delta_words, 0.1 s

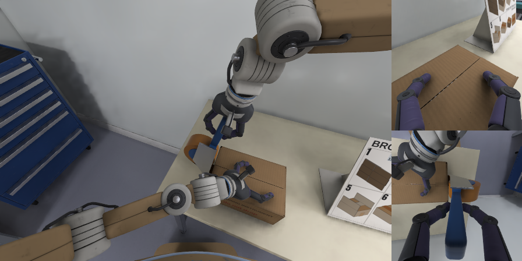R 65 380 309, -16 98 14, -92 -21 35, 15, tips 0 -18 146, 0 14 145. L 203 548 249, 77 51 38, 44 0 -90, 105, tips 0 61 146, 0 -61 147. Base. Head 0 50. Camera 664, 0 77 64, 100 0 0

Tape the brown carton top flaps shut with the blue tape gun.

R left 1 up 2 tipnear 3 tipright 6 close 15t500521491i500467479 L left 2 down 9 tipnear 1 tipleft 1 open 3t500502500i500499500 B500500500
